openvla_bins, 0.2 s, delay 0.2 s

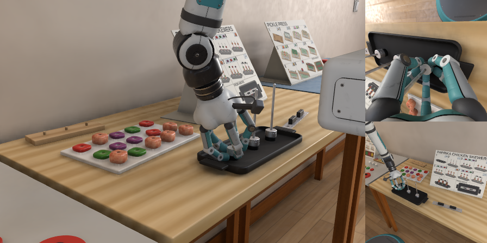R 111 59 862, 36 79 50, -93 31 18, 27, tips 0 -21 146, 19 -6 147, 14 19 146, -11 16 146, -20 -7 146. Base. Camera 334, 0 -96 -29

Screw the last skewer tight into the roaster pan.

128 128 128 128 128 128 15 128 128 128 128 128 128 128 128 128 128 128 128 128 128 128 128 128 128
